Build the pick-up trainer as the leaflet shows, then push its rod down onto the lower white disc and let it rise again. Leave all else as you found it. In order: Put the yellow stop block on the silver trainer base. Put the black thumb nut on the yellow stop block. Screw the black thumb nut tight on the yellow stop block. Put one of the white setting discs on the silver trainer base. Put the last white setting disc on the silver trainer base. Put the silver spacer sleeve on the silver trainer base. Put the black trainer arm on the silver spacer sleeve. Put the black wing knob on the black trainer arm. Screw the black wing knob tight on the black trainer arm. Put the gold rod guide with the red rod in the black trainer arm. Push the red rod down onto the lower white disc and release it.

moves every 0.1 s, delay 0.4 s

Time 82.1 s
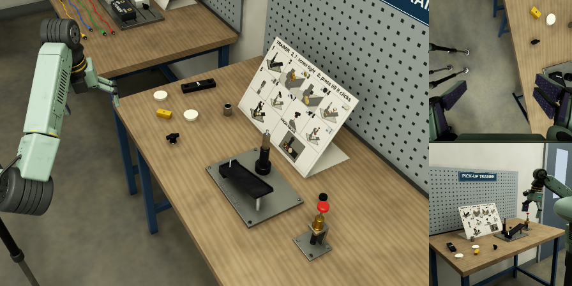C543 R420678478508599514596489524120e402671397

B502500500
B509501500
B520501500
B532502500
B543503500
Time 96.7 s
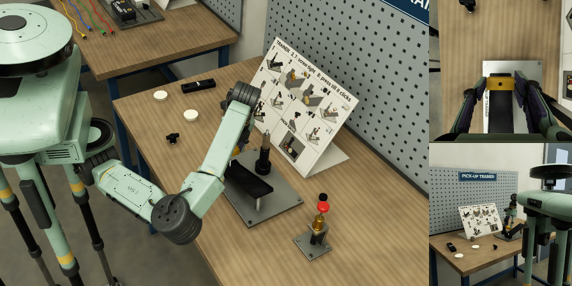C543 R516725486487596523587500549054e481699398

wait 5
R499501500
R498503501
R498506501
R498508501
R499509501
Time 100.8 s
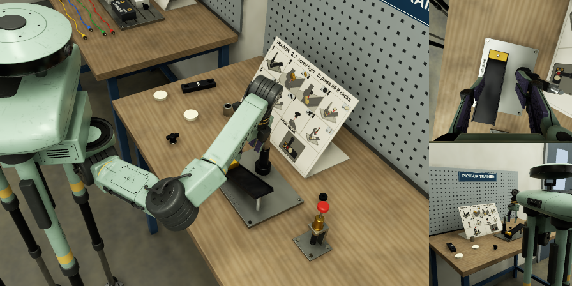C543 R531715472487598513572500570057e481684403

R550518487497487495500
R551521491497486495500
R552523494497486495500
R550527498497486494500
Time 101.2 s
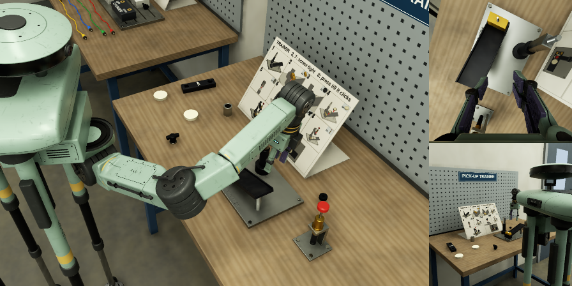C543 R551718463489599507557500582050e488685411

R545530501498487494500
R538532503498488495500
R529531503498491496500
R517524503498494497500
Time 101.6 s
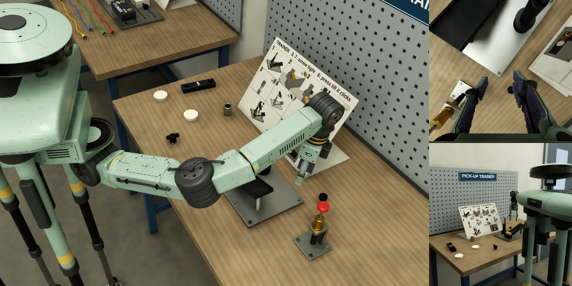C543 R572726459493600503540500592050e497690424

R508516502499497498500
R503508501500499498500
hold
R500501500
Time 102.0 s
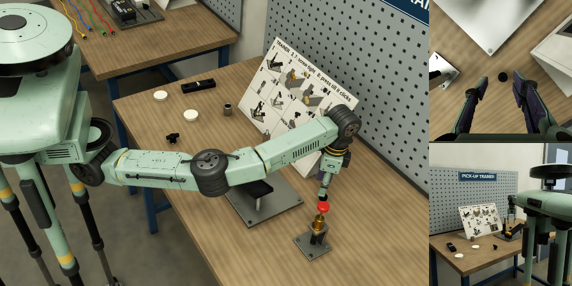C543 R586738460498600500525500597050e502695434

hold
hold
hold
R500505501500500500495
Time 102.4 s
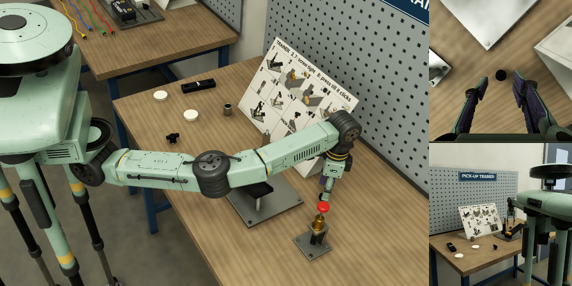C543 R587740460500600500524500597050e502696433

R500511501500500500487
R500518501
R500520501
R500516501
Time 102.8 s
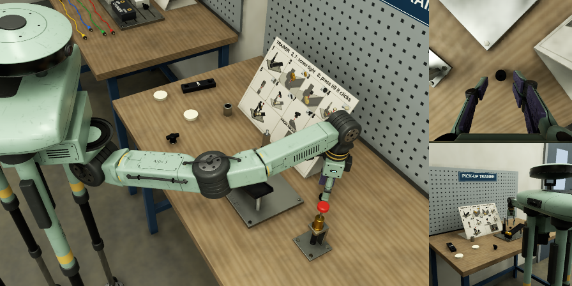C543 R587741460500600500524500597049e502697433

R500509500
hold
hold
R500500500
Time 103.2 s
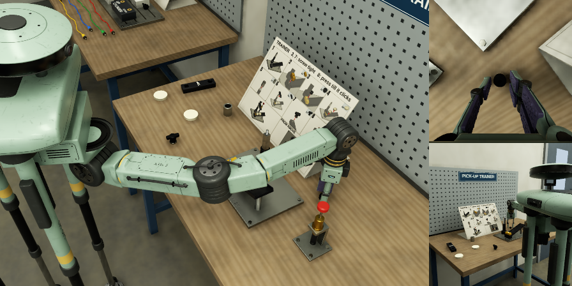C543 R587748461500600500524500597037e502700431

R500500500500500500478
hold
hold
hold
hold
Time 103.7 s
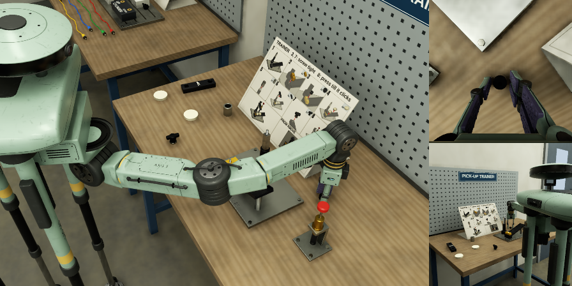C543 R587749461500600500524500597037e502701431

hold
hold
hold
hold
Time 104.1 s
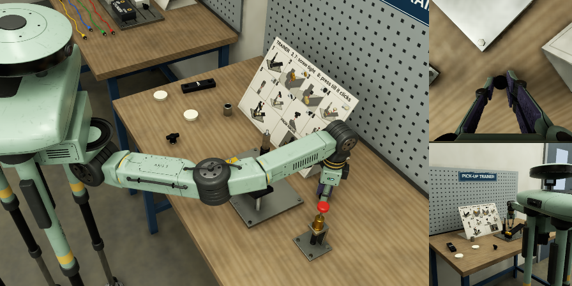C543 R587749461500600500524500597023e502701431

hold
R499493500500499500500
R496484499500497500500
R489472498500492500500
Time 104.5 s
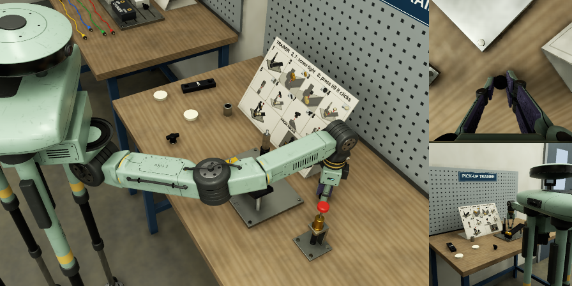C543 R587749461500600500524500597023e502701431

R480465497500488500500
R468463498500484500500
R459467498500482501500
R452473501500481501500
R448476504500480501500
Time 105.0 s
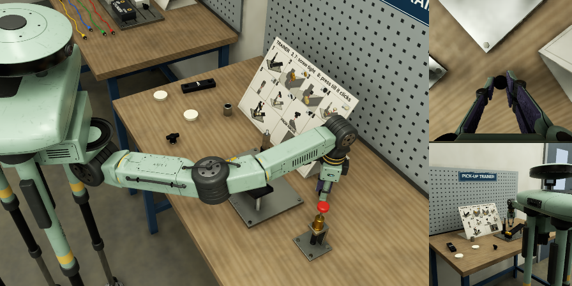C543 R584741460500600500516500599023e500695427

R448481508500481502500
R447484512500480502500
R448488516500481502500
R447490520501481501500
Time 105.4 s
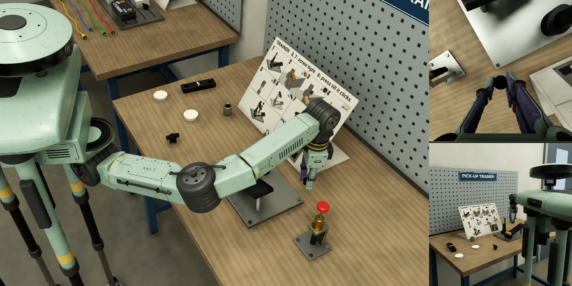C543 R567728460502600499491501600023e490689412

R449493524501480501500
R450496527500480501500
R453501531500481502500
R456505534500481502500
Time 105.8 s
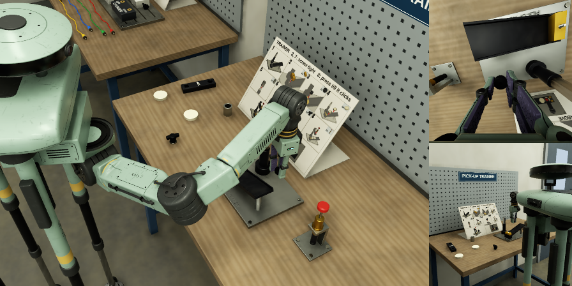C543 R545722465501600499464501593023e483687404

R464512531501483501500
R474517526501486501500
R485516516501491501500
R493512508500495501500
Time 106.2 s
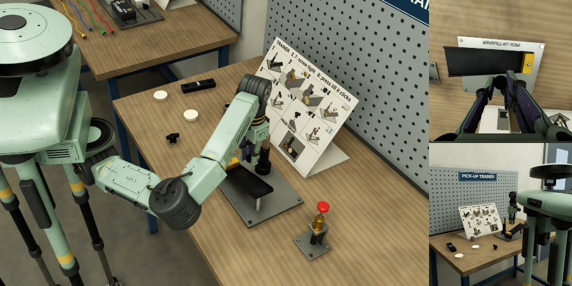C543 R525721477501600499440501580023e482688403

R498507503
hold
hold
hold
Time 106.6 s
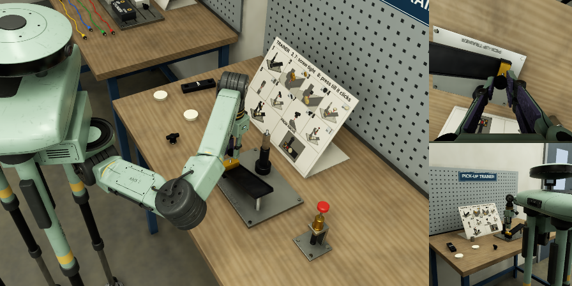C543 R515727485501600500427501568023e484691404

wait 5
R500501500
R500503500
R500506500
R500507500
R500508500
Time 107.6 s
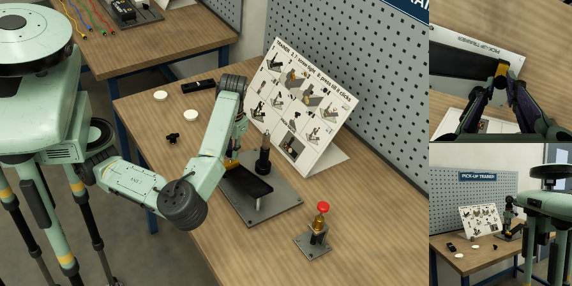C543 R515728486500600500426500568023e485691404

R500508500
R500507500
R500506500
R500505500
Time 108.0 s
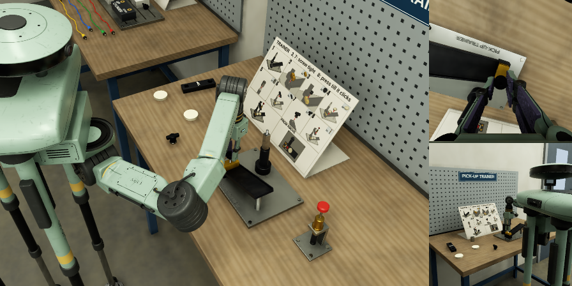C543 R515731486500600500426500568023e485693404

hold
hold
R499501500500522500500e495490498
R499501500501544500500
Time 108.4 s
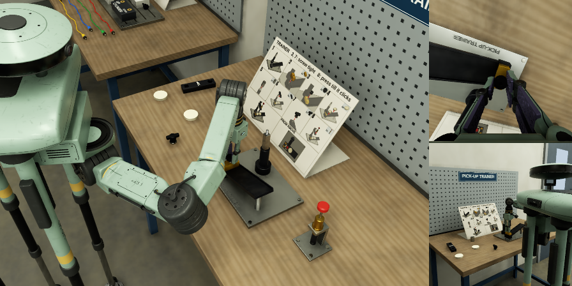C543 R515734486500600500426500568023e485694404

R499501500501556500500
R500501500500555501500
R500501500500556501500e490476501
R499501501501556500500
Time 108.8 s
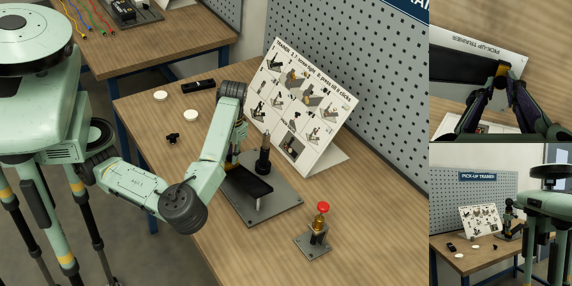C543 R515734486500600500441500581023e483690403

R500501501501556500500e496493500
R500501501501556500500e500500500
R500501501501555500500e502504500
R500501501501556500500e500500500
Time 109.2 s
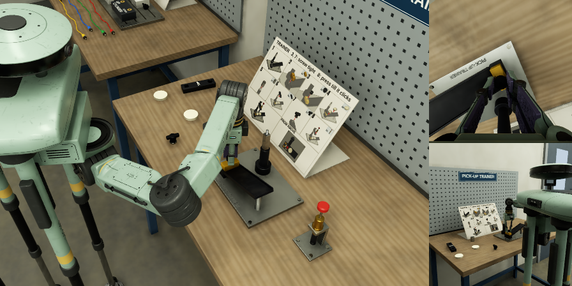C543 R515734486500600500516500599023e479681403

R500501501501555500500e501503500
R500501501501556500500e499499500
R501501501501555500500e501502500
R501501501501556500500e500500500
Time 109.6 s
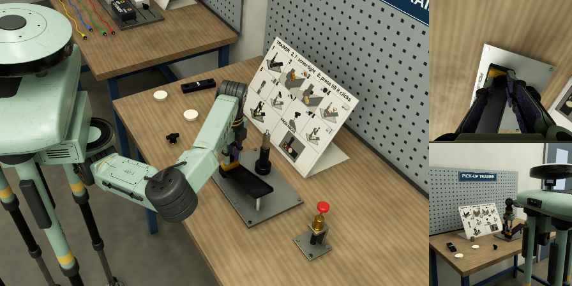C543 R515734486500600500582500557023e479681403

R501501501501556500500e501503499
R501501501501556500500e499500500
R501501501501555500500e501503500
R501500501501556500500e499500499
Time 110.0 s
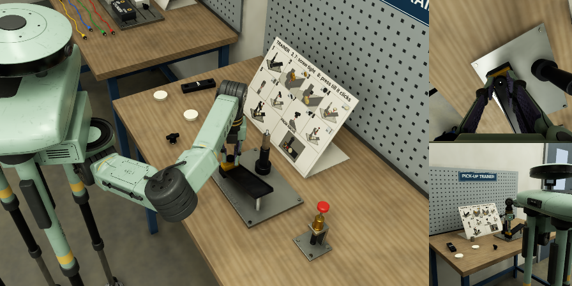C543 R515734486500600499598500482023e479681403

R501500501501556500500e501503499
R501500501501556500500e499499500
R502500501501556500500e500501500
R501500501501556500500e499499500
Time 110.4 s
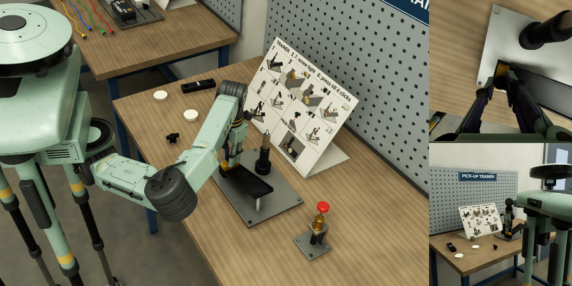C543 R515734486500600500556500417023e479681403

R501500500501555500500e501502500
R501500500501556500500e502505499
R501500500501555500500e501503499
R501500500501556500500
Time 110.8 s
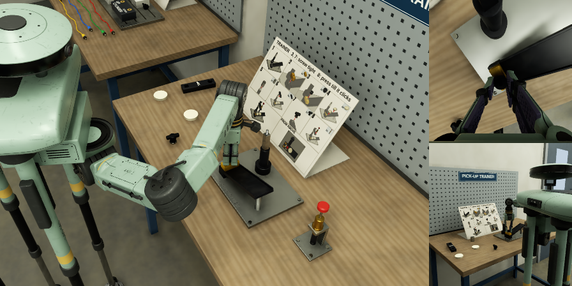C543 R515734486500600500480500402023e479681403

R501500500501557500500e498496501
R501500500500553500514e498497500
R501500500500534500510
R500500500500514500500
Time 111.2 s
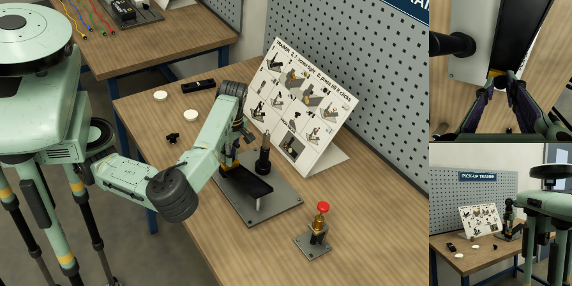C543 R515734486500600500416500445023e479680403

hold
R500500500500496500500
R500500500500476499500
R500500500500455499500e509521498
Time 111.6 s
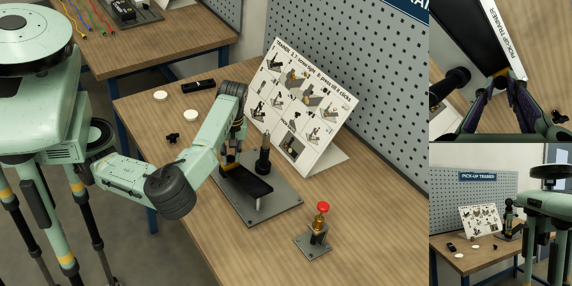C543 R516734486500600500400500503030e478678404

R500500500500444500500
R501500500500442500500
R500500500500442500500
R500501500500441499500e504509500
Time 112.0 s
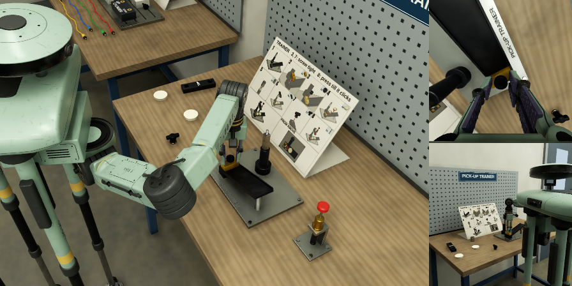C543 R515734486501600500402501482033e480682403

R500501500500442499500
R500500500499441499500e499497500
R500500500499442500500e500498501
R500499500499443500500e498494500
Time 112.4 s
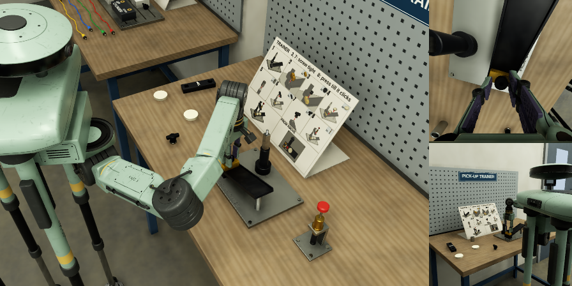C543 R515734486500600501446501416033e483690403

R500500500500441500500
R500500500500441500500e500501499
R500501500500441500500e500501499
R500500500500443499500e498496499
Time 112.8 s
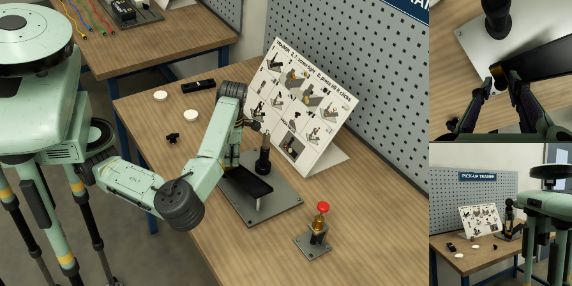C543 R515734486500600500526500404033e483690403

R499500500500442500500e500500500
R500500500500442500500e499498500
R500500500500442500500e500500500
R500500500500442499500e501503500
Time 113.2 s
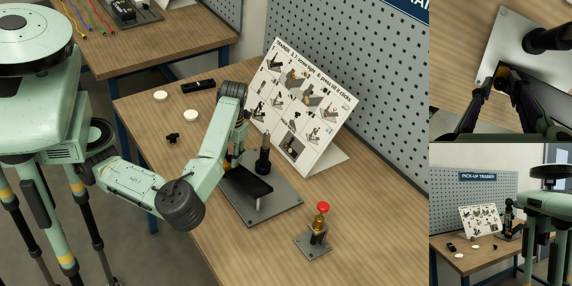C543 R515734486500600500589500455033e483690403

R500500500500441499500e500501500
R500500500500441500500e500501500
R500499500500443500500e499497500
R500500500500442500500e500500500
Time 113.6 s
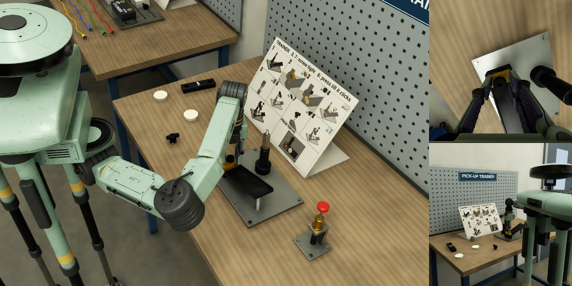C543 R515734486500600500594500535033e483690403

R500500500500442499500e499497500
R500500500500442499500
R500500500499441499500e500498500
R500501500499442500500e501501501
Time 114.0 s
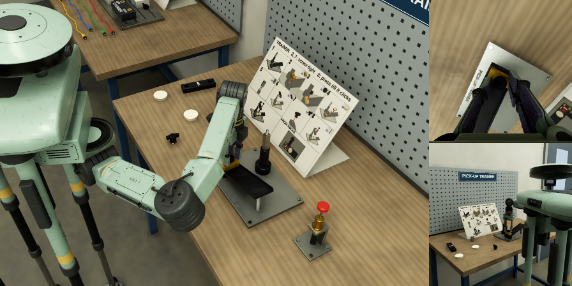C543 R515734486500600501536500593033e483690403

R500500500499442500500
R500500500500446500500
R501500500500464500500
R500500500500485500500
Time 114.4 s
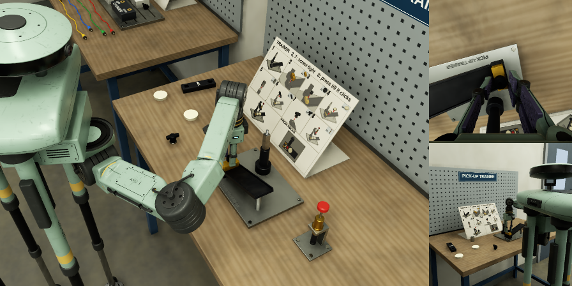C543 R515734486500600500455500589033e483690403

hold
R500500500500500500482
hold
hold
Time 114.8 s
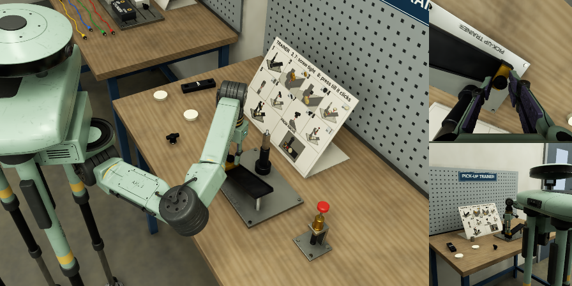C543 R516734486500600500412500547033e486696404

hold
hold
hold
hold
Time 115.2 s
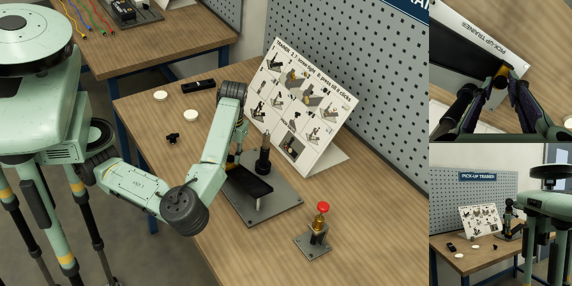C543 R515734486500600500411500546024e486696404

hold
hold
hold
R500500500500523500500
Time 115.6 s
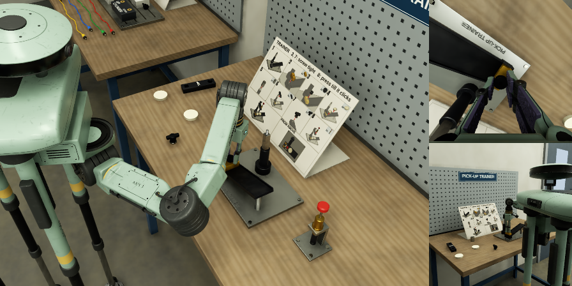C543 R515734486500600500411500546023e486696404

R500500500500546500500e492481497
R500500500500557500500
R500500500500559500500
R500500500500559500500
R500500501500558500500
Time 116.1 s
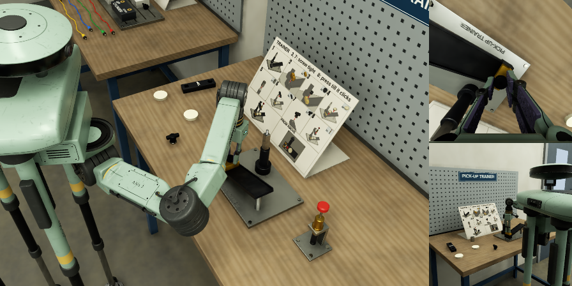C543 R516734486500600500423500563023e484693403

R500500501500558500500e493485500
R500500501501558500500e496491501
R500500501501559501500e499498500
R500500501501558501500e500499501
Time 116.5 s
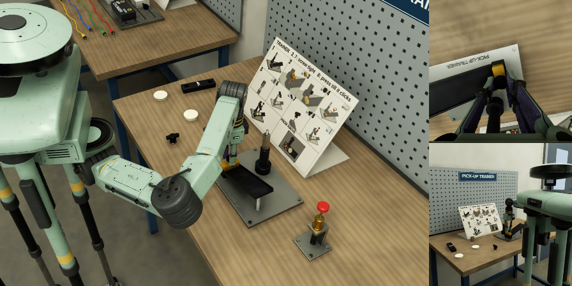C543 R516734486500600500496500600023e480683403

R500500502501558500500e502505500
R500500502500557500500e501500501
R500500502501558500500e502503501
R501500502501558500500e499498500
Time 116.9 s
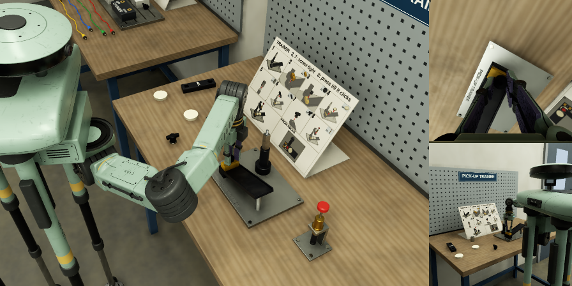C543 R515734485500600500571500570023e479681403

R501500502501558500500e501502500
R501500502501558500500e501502500
R501500502501558500500e502504500
R502500502501558500500e500500500
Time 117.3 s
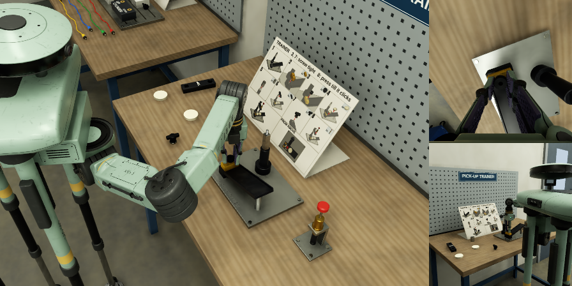C543 R515734485500600500600500495023e479681403

R502500502501559500500e501502500
R502500501501558500500e499499500
R502500501501559500500e500501500
R502500501501558500500e502505499
